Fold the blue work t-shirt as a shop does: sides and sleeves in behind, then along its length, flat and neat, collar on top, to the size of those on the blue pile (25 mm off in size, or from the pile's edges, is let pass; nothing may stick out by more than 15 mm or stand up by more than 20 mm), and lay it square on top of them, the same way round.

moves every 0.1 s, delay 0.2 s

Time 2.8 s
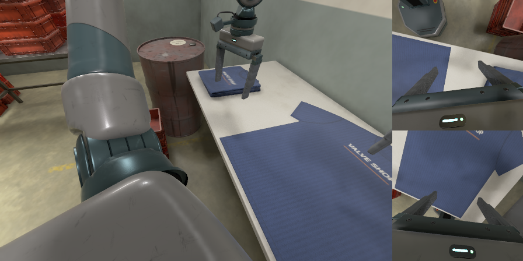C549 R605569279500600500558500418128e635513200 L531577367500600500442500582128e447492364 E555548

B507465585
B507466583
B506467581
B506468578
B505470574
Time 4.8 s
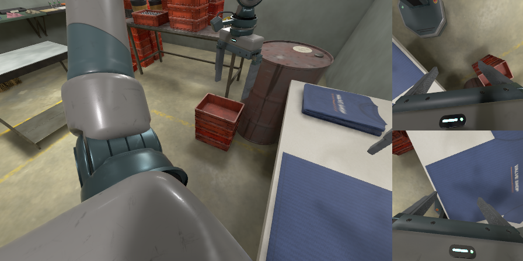C549 R605569279500600500558500418128e635513200 L530576367500600500442500582128e447492364 E555548

E427500
E396499
E369498
E350498
E340498
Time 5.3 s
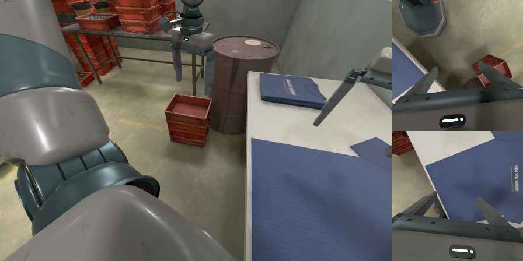C549 R584569309500600500580500440128e637513243 L486576370500600500420500560128e408492342 E537548

E340498
E350498
E368499
E395499
E428499
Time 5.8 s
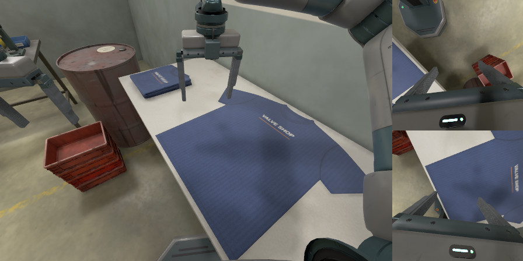C548 R499569345500600500599500517128e583513338 L387577315500600500401500483128e354492239 E490547

hold
hold
hold
hold
hold
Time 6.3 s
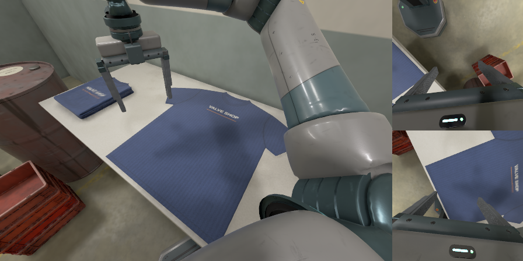C548 R462569339500600500588500547128e544513358 L366577276500600500412500453128e357492193 E472547

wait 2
R506501507500502500497
R511503516500505500494
R516505524500507500500
R519507529500508500496
R521508533500510500500
R522509536500511500495
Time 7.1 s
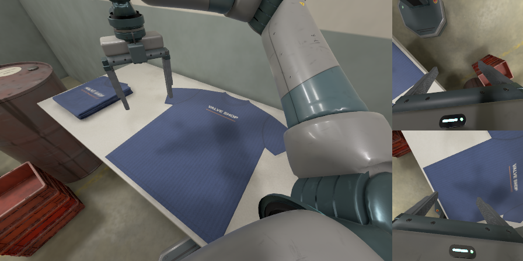C548 R464570342500600500590500544122e547515359 L366577276500600500412500453128e358492193 E472547

R524511540500512500500
R526512542501512500495e526512503
R527514544501512500500e526512502
R528515546501513500495e525513502
R529516547500514500500e524514502
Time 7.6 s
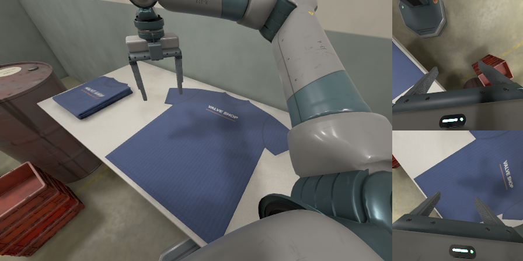C548 R472574357500600499595500530108e556520361 L365577276500600500412500453128e358492192 E472547

R530518550500514500495
R531520551501515500500
R532521552501515500494
R532522552501515500500
R532523553501515500494
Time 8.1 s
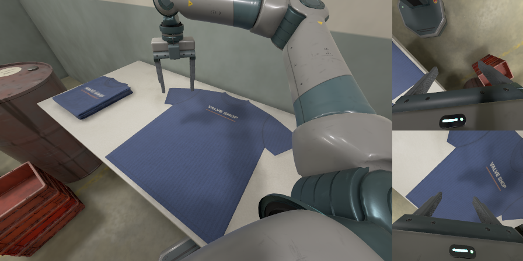C548 R483581376500600499599500512098e566525362 L365577276500600500412500453128e357492192 E472547

R532525553501516500500
R532526554501516500495
R532528553501516500500e505515502
R532529553501515500495e502514502
R532529552501515500500
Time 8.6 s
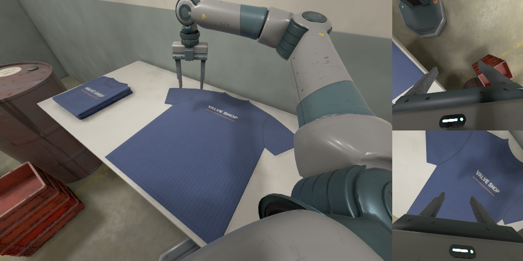C548 R495590397500600499600500491081e572532362 L365577276500600500412500453128e357492192 E472547

R531529552501515500495
R530529550501515500500
R529530549501514500495
R527530546501513500500
R526529545501513500496
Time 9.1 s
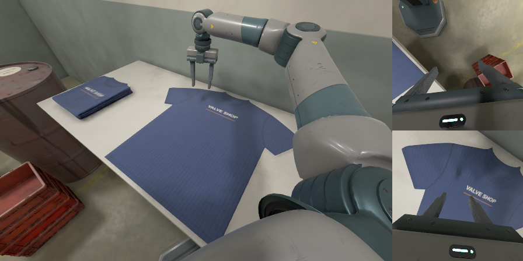C548 R507602418500600499596500470071e572538363 L365576276500600500412500453128e357492192 E472547

R525528542502512500500
R524527540502512499497
R522525537501511499500
R520524534501510499497
R517522531501509500500
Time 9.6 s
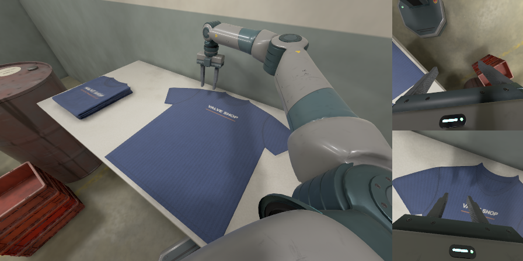C548 R518613435500600499589500454059e566545365 L365576276500600500412500453128e357492192 E472547

R514520527501508500500
R510513518
hold
hold
R500499499
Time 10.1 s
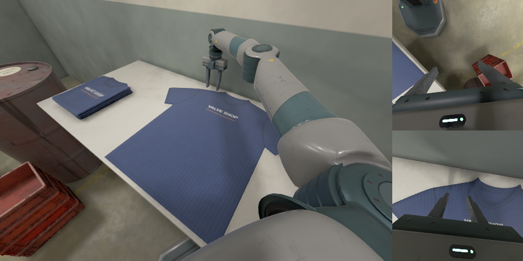C548 R524622448500600499583500444056e549552366 L365576276500600500412500453128e357492192 E472547

hold
R500499497501500500500
hold
R501499497
hold
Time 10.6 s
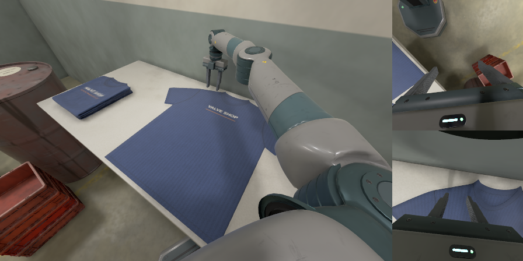C548 R525623449500600499582500443056e546553366 L366576276500600500412500453128e357492192 E472547

hold
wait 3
L500499498
L499499497
L497499495501499500500
L495499494
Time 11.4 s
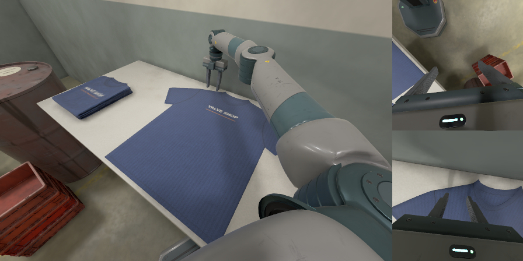C548 R525623449500600500582500443056e548553366 L365576275500600500412500453128e357492192 E472547

L494499492501498500500e500501493
L492498490501498500500e500500491
L491498488502497500500e501501488
L490499487502497499500e500504485
L489500485502497499500e499506483
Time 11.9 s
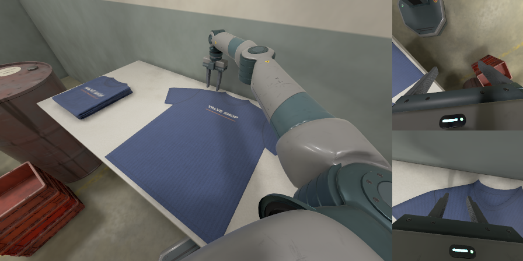C548 R525623449500600500582500443056e548553366 L363576273500600501413501451128e357493189 E472547

L488501483502497499500e499507481
L487501482503496499500e499508479
L487502481503496499500e499510477
L488503480503496498500e499512476
L488505480503496498500e499515476
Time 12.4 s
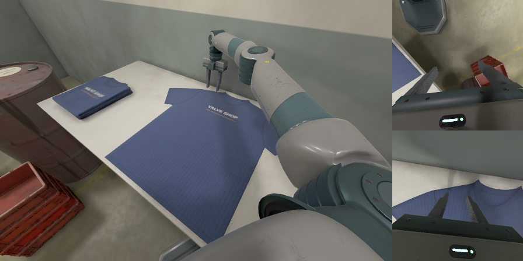C548 R525623449500600500582500443056e548553366 L358577267502600505415504447128e357496180 E472547

L489507479503497497500e499517475
L490509479504497497500e498520475
L491510480504497496500e498521474
L493512481504497496500e497523476
L494514482504498495500e497525477
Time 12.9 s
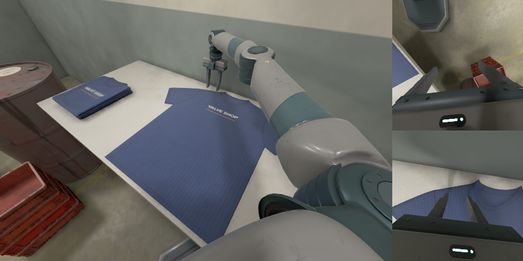C548 R525623449500600500582500443056e548553366 L354579260505599510418510444128e357503169 E472547

L496516484505498495500e497528478
L499518486505499495500
L502520489505500495500
L504521492505501494500
L506523495505502494500e493537487
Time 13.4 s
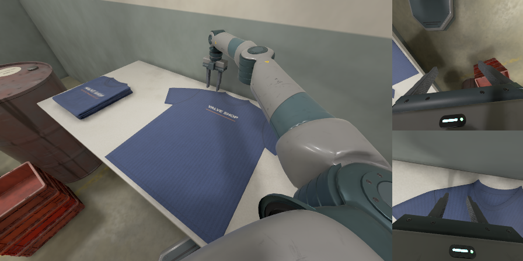C548 R525623449500600500582500443056e548553367 L351586254512598517420520443128e356514158 E472547

L509524498506503493500e492541490
L513525502506504493500e490545495
L516524506506505493500e490545497
L518524510506507494500e488547505
L521523514505508494500e487547508
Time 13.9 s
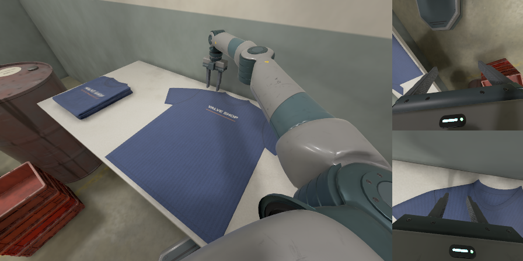C548 R525623449500600500582500443056e548553367 L354595253522595524421532447128e354528152 E472547

L523522517505509494500e486545514
L526521521505510495500e486543517
L528519523506511495500e486540521
L530517526506512496500e487539525
L531515527506513496500
